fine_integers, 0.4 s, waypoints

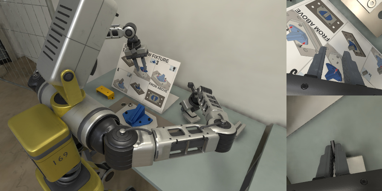R 564 -140 33, 18 47 -86, 93 -37 0, 5. L 503 117 223, 13 -22 -97, -47 84 -25, 30. Base. Camera -119 -455 713, 58 52 -63, 66 -75 -1
56441,-14003,3279,-23013,-15561,-6156,544,50256,11671,22319,-7717,29450,-3739,3034,0,0,0

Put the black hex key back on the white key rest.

56376,-13964,2349,-23071,-15602,-6062,2644,50256,11675,22316,-7711,29433,-3730,3034,-9,-1,0
